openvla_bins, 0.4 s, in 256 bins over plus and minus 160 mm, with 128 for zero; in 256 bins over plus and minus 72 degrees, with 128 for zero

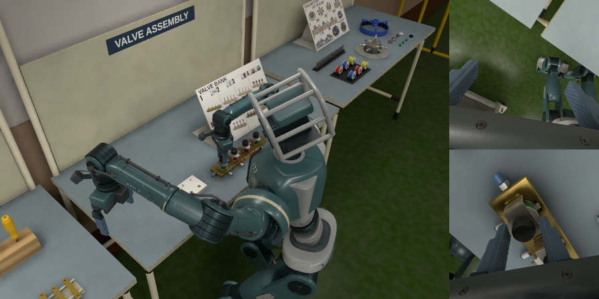R -9 35 1697, 1 75 66, -44 -59 68, 38. L -294 179 1087, 0 75 66, 38 -61 69, 110. Base. Camera 2039, 0 -75 -66

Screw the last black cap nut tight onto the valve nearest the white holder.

128 128 128 127 59 68 88 128 128 128 128 128 128 255 128 128 128
